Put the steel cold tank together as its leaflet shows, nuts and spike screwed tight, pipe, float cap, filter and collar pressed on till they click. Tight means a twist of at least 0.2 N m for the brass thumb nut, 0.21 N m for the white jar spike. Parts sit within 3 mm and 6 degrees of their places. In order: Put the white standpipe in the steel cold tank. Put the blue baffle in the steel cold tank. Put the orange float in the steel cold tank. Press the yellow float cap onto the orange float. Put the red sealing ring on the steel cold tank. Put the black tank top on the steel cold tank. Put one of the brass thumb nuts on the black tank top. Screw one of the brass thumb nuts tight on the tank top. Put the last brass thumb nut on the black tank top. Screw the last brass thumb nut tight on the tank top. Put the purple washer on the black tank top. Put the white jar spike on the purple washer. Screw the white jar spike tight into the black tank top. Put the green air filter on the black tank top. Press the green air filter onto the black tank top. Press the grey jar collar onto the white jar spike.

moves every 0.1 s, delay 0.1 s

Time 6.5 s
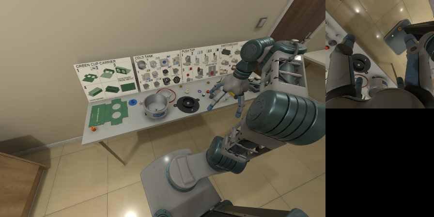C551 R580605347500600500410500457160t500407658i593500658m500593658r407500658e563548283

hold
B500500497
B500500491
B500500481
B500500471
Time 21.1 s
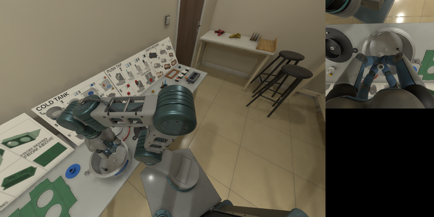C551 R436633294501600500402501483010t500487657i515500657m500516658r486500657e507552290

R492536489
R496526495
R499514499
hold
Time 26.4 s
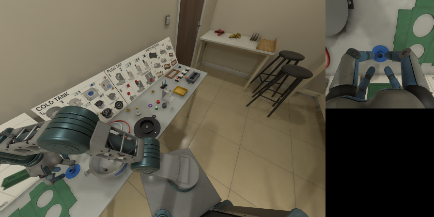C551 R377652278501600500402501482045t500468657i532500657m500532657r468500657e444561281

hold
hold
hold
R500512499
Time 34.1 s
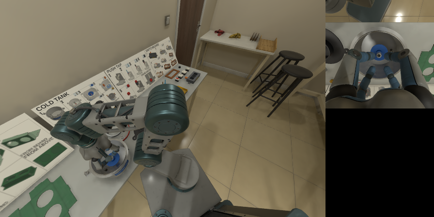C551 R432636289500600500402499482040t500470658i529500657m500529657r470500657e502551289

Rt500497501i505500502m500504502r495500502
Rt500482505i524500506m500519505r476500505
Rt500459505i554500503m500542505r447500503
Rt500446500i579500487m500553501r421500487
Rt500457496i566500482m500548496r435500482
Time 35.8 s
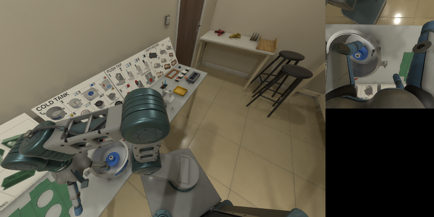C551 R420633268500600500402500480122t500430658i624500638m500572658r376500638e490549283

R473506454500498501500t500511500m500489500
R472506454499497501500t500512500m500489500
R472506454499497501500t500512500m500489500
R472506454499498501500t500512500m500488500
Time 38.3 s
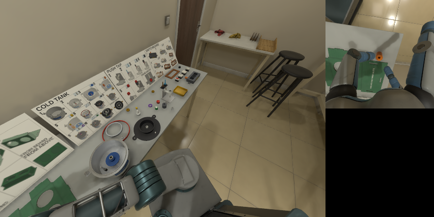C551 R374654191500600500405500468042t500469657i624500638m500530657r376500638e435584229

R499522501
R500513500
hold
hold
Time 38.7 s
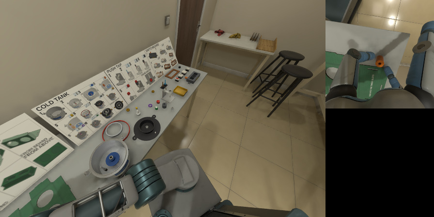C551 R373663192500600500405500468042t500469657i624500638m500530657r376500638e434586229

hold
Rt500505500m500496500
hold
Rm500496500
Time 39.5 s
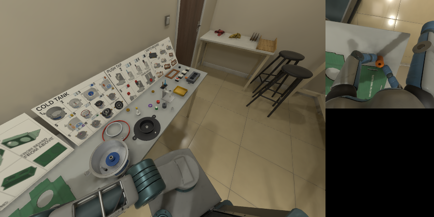C551 R373663192500600500405500468029t500477657i624500638m500525657r376500638e434586229

Rt500505500m500496500
Rt500505500m500496500
Rt500501500m500499500
Rt500503498i499500501m500495497r502500501
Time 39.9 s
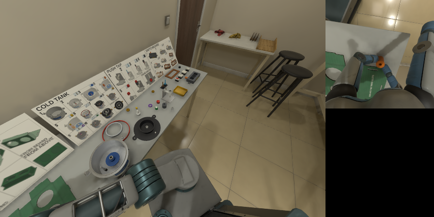C551 R373663192500600500405500468021t500482658i624500638m500522658r376500638e434586229

Rt500505497i496500504m500490495r506500505
Rt500507496i493500506m500488494r507500506
Ri493500506r507500505
Rt500507497i493500506r507500505
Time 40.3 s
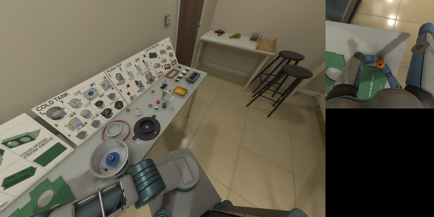C551 R373663192500600500405500468019t500483657i621500641m500521657r380500642e434586229

Ri493500505r507500505
Ri493500505r507500505
Ri493500505r507500505
Ri493500505r507500504
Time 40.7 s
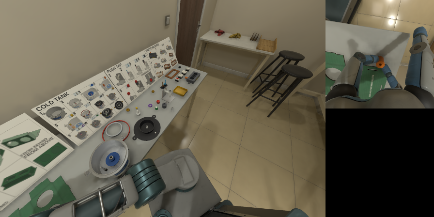C551 R373663192500600500405500468018t500483657i612500648m500520657r389500648e434586229

R501498501i494500504r507500504
R502488504i498500501r508500504
R505477508
R511468518500503500500i500500499r505500503
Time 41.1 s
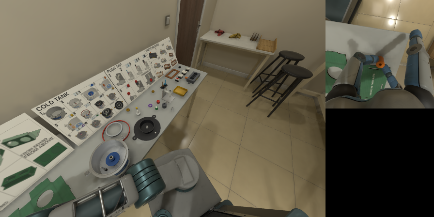C551 R374660193500600500405500468018t500483657i606500652m500521657r398500653e435584230

R517466528500506500500i497500501r504500502
R523469537500511500500i495500502r503500502
R527474542500514499500i493500504e528460529
R528477544500515499500e529465530
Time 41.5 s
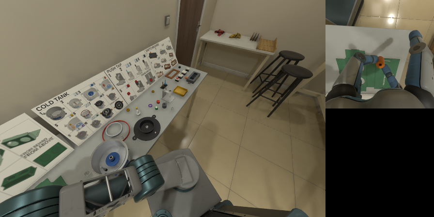C551 R381647205499600500402499479018t500483657i603500653m500520657r402500655e442570239

R527478544500515499500
R526479545501516499500
R526480544501516499500
R527480544500516499500
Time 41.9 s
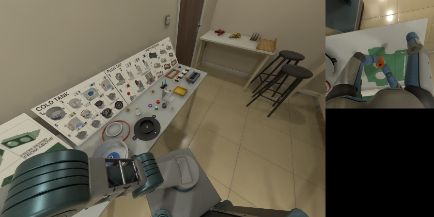C551 R392638223499600500400499501018t500483657i599500656m500520657r403500656e454557252

R527480545500516499500
R527480545500516499500
R526480543501516499500
R526480543501516499500
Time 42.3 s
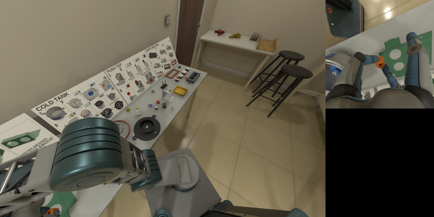C551 R403630241499600499403499523018t500483657i599500656m500520657r403500656e469550265

R526481544500516498500
R527485546500516498500
R526491547501516499500
R525501546501514499500
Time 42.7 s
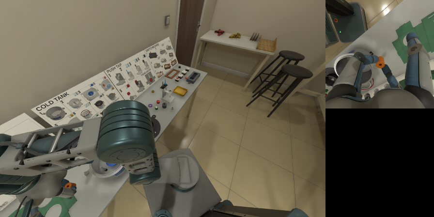C551 R414623260499600499410500545018t500483657i598500656m500520657r403500656e483548274

R524512543500511499500
R518525534500507499500
R512533522
R507531511
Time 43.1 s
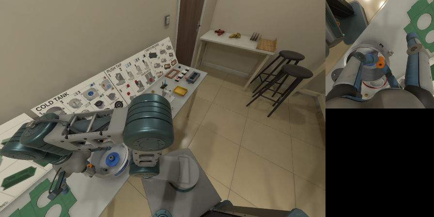C551 R422630276500600499417500556018t500483657i598500656m500520657r403500656e493549279

R504523505
R502511502
R500503500
hold
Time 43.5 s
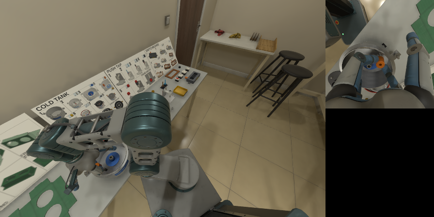C551 R424638278500600500417500556018t500483657i598500656m500520657r403500656e492549280

hold
R500500500
R501502501
R502505501
R502509501
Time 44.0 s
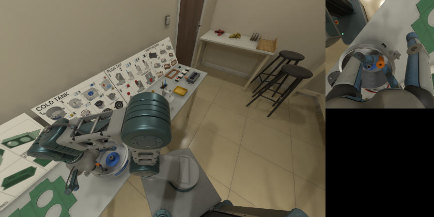C551 R424639278500600500417500556018t500483657i598500656m500520657r403500656e492549280

R502512501
R501516500
R501519500
R501520500
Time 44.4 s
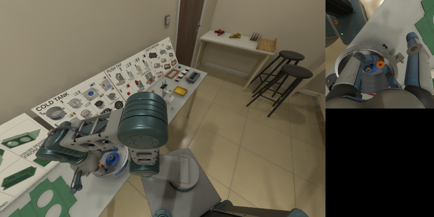C551 R425644278500600500417500556018t500483657i598500656m500520657r403500656e490549280

R501517500
R501509500
R501499499
R501497499
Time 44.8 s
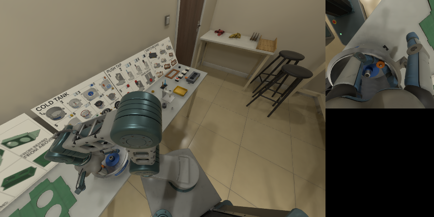C551 R425649278500600499417500556018t500484657i598500656m500521657r403500656e487549280

R501497499
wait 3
Rt500503499m500494498
Rt500499500m500499500
Rt500498500m500502500
Rt500496500m500503500
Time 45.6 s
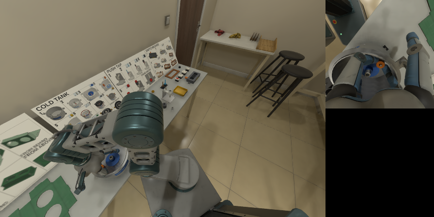C551 R425649278500600500417500556019t500483657i598500656m500522657r403500656e488549280

Rm500503499
hold
Rm500499500
Rt500497501m500498500
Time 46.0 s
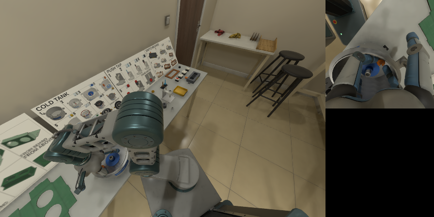C551 R425648278500600500417500556024t500481656i598500656m500525657r403500656e488549280

hold
Rt500497501
R500493500t500496501
R500482501e511501496
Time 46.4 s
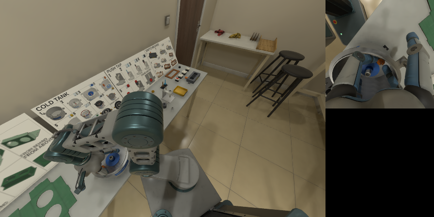C551 R425648278501600500417501556024t500480657i598500656m500523657r403500656e488549280

R501469508t500496500i505500498r495500498
R504461518t500498500i514500492m500501501r485500492
R506461531i518500488r480500487
R508468542i515500489r483500488
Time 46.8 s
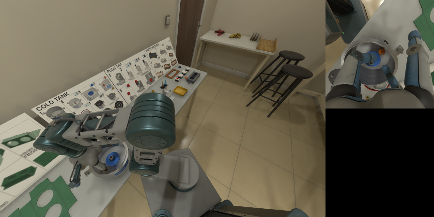C551 R426637282500600500417500556028t500476657i603500654m500523657r398500654e495549281

R510479549500499500500i510500492m500501500r487500490
R512489554i509500493r492500493
R512496555501498499500
R511501555i505500496r497500497
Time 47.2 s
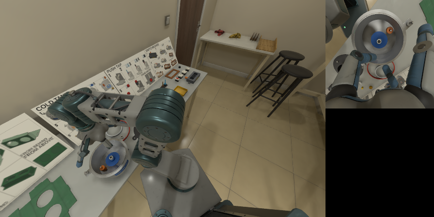C551 R430627304499600499417500555030t500476657i621500641m500524657r378500640e499550285

R511504555501499500500
R512506555500499500500
R511505554
R510506553501499500500
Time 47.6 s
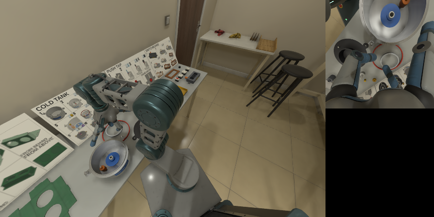C551 R434628324500600499415500553030t500476657i624500638m500524657r376500638e497549292

R510506554501499500500
R510505556501499500500
R510505557501499500500
R511506555501498500500
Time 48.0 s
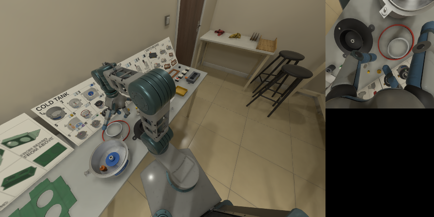C551 R439631350500600499414501552030t500476657i624500638m500525657r376500638e493548303

R511508553
R510512552501499501500
R509519551501499501500
R508525549501499500500
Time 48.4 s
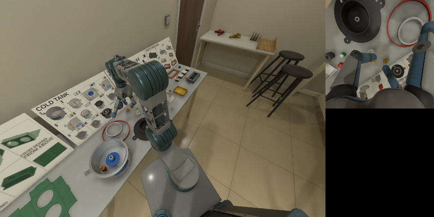C551 R443635372500600499413500550030t500476657i624500638m500525657r376500638e489550317

R506531542
R505536531
R504535520
R503528510
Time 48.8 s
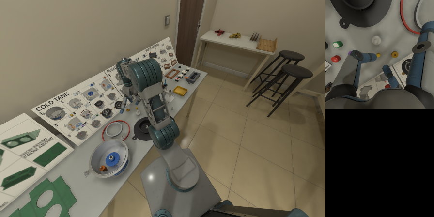C551 R446649388500600499413501549030t500476657i624500638m500525657r376500638e484555332

R501518503
hold
hold
hold
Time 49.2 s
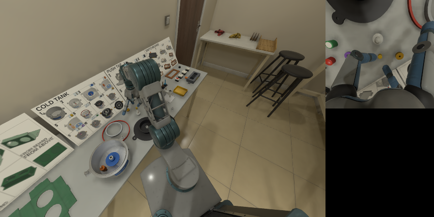C551 R447655389500600500413500549030t500476657i624500638m500525657r376500638e483557336

R500500500
R500502500
R499511501
R499521501
R499525501
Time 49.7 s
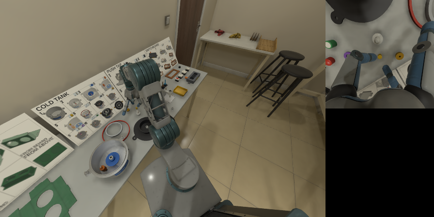C551 R446657390500600500413500549030t500476657i624500638m500525657r376500638e482558337

R500522501
R500512500
R500504500
hold
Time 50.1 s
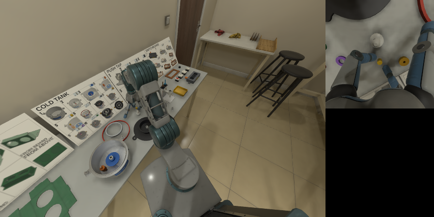C551 R446665390500600500413500549030t500476657i624500638m500525657r376500638e480560340

hold
Rt500505500m500495500
hold
Rt500505500m500495500
Rt500505500m500495500
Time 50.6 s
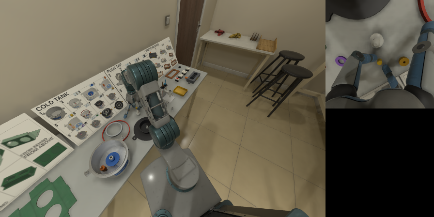C551 R446665390500600500413500549023t500479657i624500638m500522657r376500638e480560340

Rt500505500m500495500
Rt500505500m500495500
Rt500505500m500495500
Rt500501500m500499500
